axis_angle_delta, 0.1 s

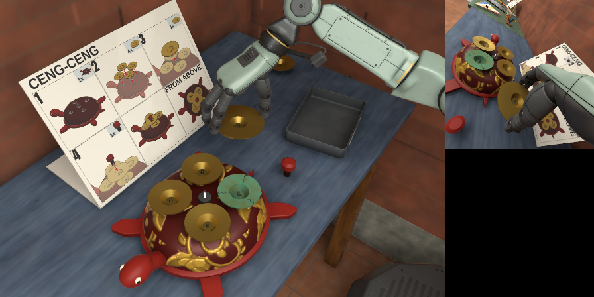R 635 156 125, 3 5 -100, 58 81 6, 102, tips 19 -3 149, 31 118 150, 7 118 150, -14 52 67. Camera 298 768 741, 37 -60 -71, -85 -53 0

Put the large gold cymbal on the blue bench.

position: 0.9 -3.0 -2.3; rotation: -0.08 0.02 -1.00 8.6; gripper: 8.7; thumb: 0.2 3.5 0.0; index: -0.2 -1.9 0.2; middle: 0.1 -1.5 0.0; ring: 0.0 0.0 0.0
